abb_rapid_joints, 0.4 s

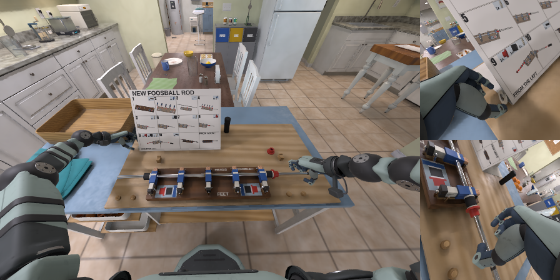R joints 170 31 -36 130 -18 -12 -69, 386 -340 933, -1 0 -100, 86 50 -1, 24, tips 14 14 91, 14 65 92, 5 36 62, -8 34 55. L joints 97 44 17 41 -47 -44 -13, 612 372 868, -5 -53 -85, -95 28 -11, 23, tips 13 -15 105, 13 -64 105, 5 -36 62, -8 -34 56. Torso joints 679. Base. Camera 134 -1 1411, 68 -2 -74, -2 -100 0
T_ROB_R: MoveAbsJ [169.6,30.5,-35.6,129.8,-18.0,-11.7,-69.1], vmax, fine, tool0;
T_ROB_R: g_MoveTo 24.4;
T_ROB_R: Set_thumb [13.8,13.6,90.8];
T_ROB_R: Set_index [13.6,64.8,91.5];
T_ROB_R: Set_middle [5.3,36.4,62.1];
T_ROB_R: Set_ring [-8.4,33.7,55.4];
T_ROB_L: MoveAbsJ [96.5,44.2,16.7,40.6,-46.6,-44.2,-13.3], vmax, fine, tool0;
T_ROB_L: g_MoveTo 22.5;
T_ROB_L: Set_thumb [12.9,-14.9,104.7];
T_ROB_L: Set_index [12.6,-63.7,105.3];
T_ROB_L: Set_middle [5.3,-36.4,62.3];
T_ROB_L: Set_ring [-8.0,-33.5,55.7];
Set_torso [678.5];
Set_base [0.0,0.0,0.0];

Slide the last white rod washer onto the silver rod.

T_ROB_R: g_MoveTo 24.2;
T_ROB_R: Set_thumb [13.7,13.7,90.8];
T_ROB_R: Set_middle [5.3,36.1,62.4];
T_ROB_R: Set_ring [-8.4,33.7,55.5];
T_ROB_L: MoveAbsJ [96.6,44.1,14.2,45.6,-47.9,-36.8,-15.1], vmax, fine, tool0;
T_ROB_L: g_MoveTo 22.6;
T_ROB_L: Set_thumb [12.7,-14.4,104.7];
T_ROB_L: Set_index [12.5,-63.2,105.3];
T_ROB_L: Set_middle [5.2,-36.8,62.0];
T_ROB_L: Set_ring [-8.1,-33.6,55.9];
